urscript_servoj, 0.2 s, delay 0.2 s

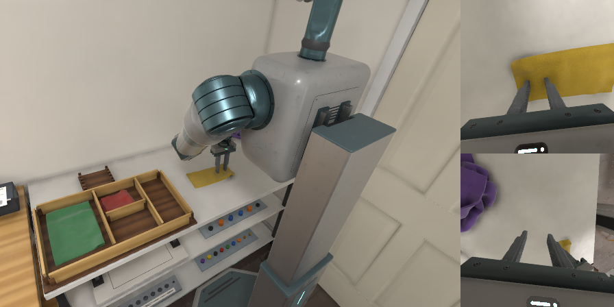R joints 72 42 -102 61 108 -73 -48, 619 -377 121, -26 22 -94, -83 44 33, 52. L joints 44 -8 -79 60 42 -80 62, 520 -157 4, 0 -2 -100, 9 100 -2, 37. Torso joints 929. Base. Camera -319 550 855, 62 -56 -56, -60 -79 12
servoj([1.2593, 0.7346, -1.7866, 1.0582, 1.8815, -1.2777, -0.8390]) # right
rq_move(152) # right
servoj([0.7736, -0.1477, -1.3710, 1.0401, 0.7411, -1.3983, 1.0818]) # left
rq_move(181) # left
set_torso([0.929])
set_base([0.000, 0.000, 0.0000])

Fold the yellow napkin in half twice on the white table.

servoj([1.2602, 0.7354, -1.7866, 1.0593, 1.8816, -1.2782, -0.8386]) # right
servoj([0.7750, -0.1614, -1.3721, 1.0286, 0.7385, -1.4031, 1.0853]) # left
